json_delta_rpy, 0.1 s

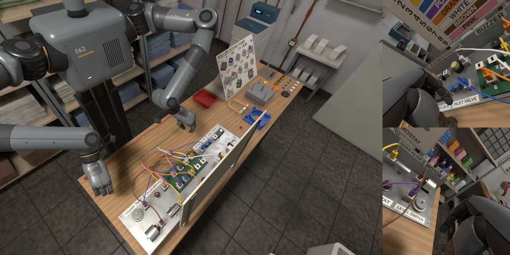R 423 -278 123, 5 -19 -98, 96 -28 10, 10, tips 17 28 124, 25 65 125, 6 44 75, -13 40 66. L 453 158 125, -2 20 -98, -90 -43 -7, 10, tips 17 -28 124, 25 -65 125, 6 -44 75, -13 -41 67. Base. Camera 791 -278 858, -36 49 -79, 75 66 8

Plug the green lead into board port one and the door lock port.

{"right": {"position": {"x": -10.0, "y": -4.3, "z": -3.4}, "rotation": {"roll": -3.2, "pitch": 0.1, "yaw": 0.2}}, "left": {"position": {"x": -13.6, "y": 18.8, "z": -2.1}, "rotation": {"roll": 2.5, "pitch": 0.4, "yaw": -0.6}}}
